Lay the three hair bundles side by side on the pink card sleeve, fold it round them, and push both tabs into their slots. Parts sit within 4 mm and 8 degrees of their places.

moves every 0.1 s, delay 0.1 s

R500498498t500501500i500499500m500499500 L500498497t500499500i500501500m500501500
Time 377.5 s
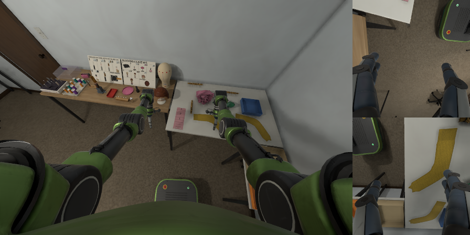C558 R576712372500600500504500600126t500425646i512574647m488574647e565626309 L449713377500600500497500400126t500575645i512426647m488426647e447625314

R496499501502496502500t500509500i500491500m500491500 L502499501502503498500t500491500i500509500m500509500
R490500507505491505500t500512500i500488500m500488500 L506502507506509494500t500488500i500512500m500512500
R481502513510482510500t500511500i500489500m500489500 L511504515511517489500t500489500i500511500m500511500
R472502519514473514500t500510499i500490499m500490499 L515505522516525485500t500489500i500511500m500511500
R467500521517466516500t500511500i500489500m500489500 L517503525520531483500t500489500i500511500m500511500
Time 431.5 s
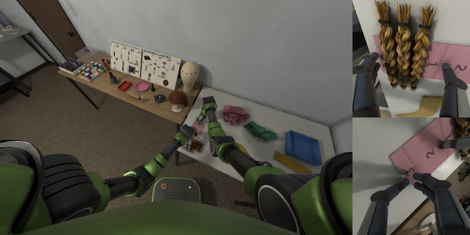C558 R549717374465590476425457449007t500488645i512512646m488512646e555641294 L529718331510599487544508589126t500575645i512426646m488426647e458657257

R496502492
R496502490t500498501
R495503489
R496504489499500500500
hold
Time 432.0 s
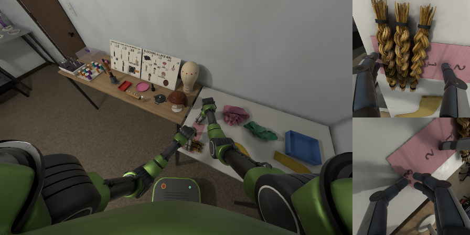C557 R548718373465591478425458448010t500485646i512512646m488512646e555643292 L529718331511599489544505590126t500574646i512426646m488426647e458657257

R498504492t500503500
R499501494t500504499 Lt500502499
R500498494t500505499
R499494493t500506499
R498491492498499500500t500508498
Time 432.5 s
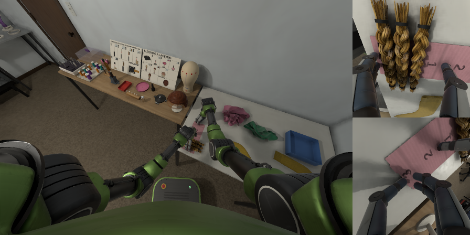C558 R547717372465591478425459448012t500482647i512512646m488512646e555643291 L529718331511599490544504590126t500574646i512426646m488426647e457657257

R497490489498497500500t500510497 Lt500503499
R496491486498493500500
R494493484498487500500t500513496 Lt500504499
R493496483498482500500t500514495
R493500481498479501500t500515495
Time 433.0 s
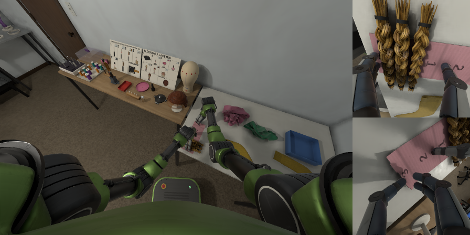C558 R547712370468591475429459443014t500481647i512512646m488512646e554645288 L529718331511599490544504590126t500574646i512426646m488426647e457657256

R493504480498478501500t500514495 Lt500504498
R493507482498478501500
R496503488499479501500t500497501
R497502490499481500500t500492503 Lt500501499
R498501492500486500500t500492503
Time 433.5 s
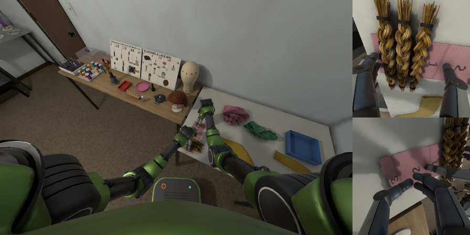C557 R545713363477591465450458424000t500495642i512512646m488512646e553648284 L529718331511599489544505589126t500577645i512426646m488426647e458657257

R499500496500491500500t500495502
R501498502 Lt500499500
R505496510 Lt500499501
R508496516
R510499521 Lt500499501
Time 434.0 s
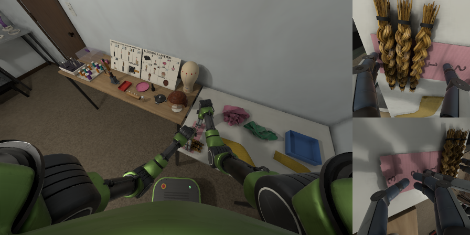C557 R545713363482591462461458418007t500487645i512512646m488512646e553648284 L529718331511599489544505589126t500577644i512426646m488426647e458657257

R510502521 Lt500498501
R509505518
R506505512
Lt500498501
hold
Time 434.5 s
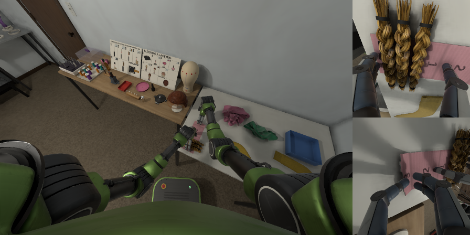C558 R549714370482591462461457418007t500487645i512512646m488512646e554642292 L529718331511599489544505589126t500576645i512426646m488426647e458657257

Rt500499500
hold
hold
Lt500497501
hold
R500500500 Lt500497502
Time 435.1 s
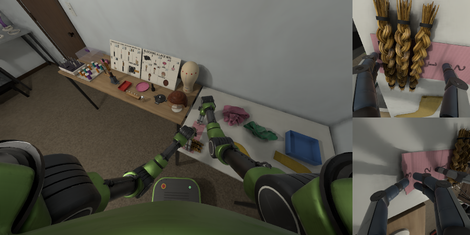C557 R549714371482591462461458418007t500487645i512512646m488512646e554642293 L529718331511599489544505589126t500576645i512426646m488426647e458657257

hold
hold
R501501502500506500500 Lt500497501
R501501503500514500500
R502501505500525500500t500499501
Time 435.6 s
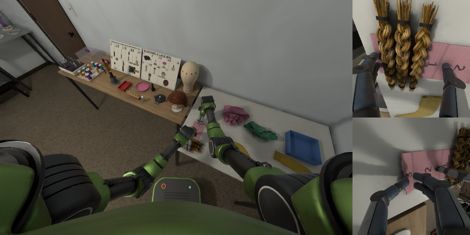C557 R549714372481591463458458420007t500487645i512512646m488512646e554642293 L529718331511599489544505590126t500576646i512426646m488426647e458657257

R503502505500532500500
R504503506500534500500 Lt500497501
R504505506500532500500
R503508505500523500500t500501499
R501510502500513500500
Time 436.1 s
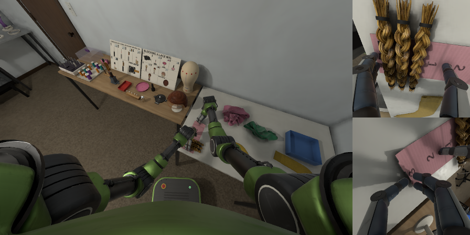C558 R550716374466591475428458446009t500486646i512512646m488512646e556641294 L529718331511599489544505590126t500576645i512426646m488426647e458657257

R499509499 Lt500496502
R498506496500502500500
R496504493
R494503489
R494503489t500498501
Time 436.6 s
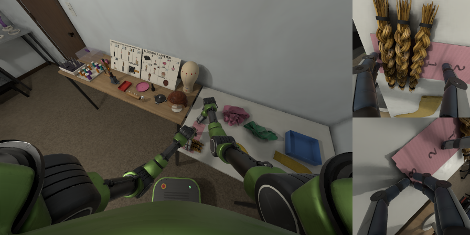C557 R550718374464591478423458452006t500489644i512512646m488512646e556641294 L529718331511599489544505590126t500576645i512426646m488426647e458657257

R495502490t500497502m500500501
hold
R497503493
R498502494 Lt500496501
R499499495t500500501m500500499
R499496495
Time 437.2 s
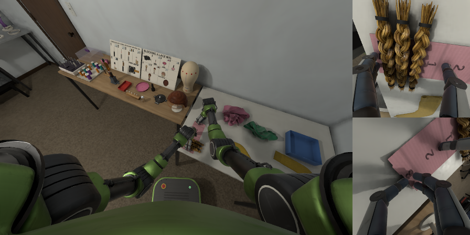C558 R549718373464591479423458451009t500485646i512512646m488512647e555643291 L529718331511599490544504590126t500575646i512426646m488426647e457657257

R498493494499499500500
R497490491499497500500t500503499
R496490488499495500500t500504499 Lt500497502
R495492486499489500500
R494495485499484500500t500504499
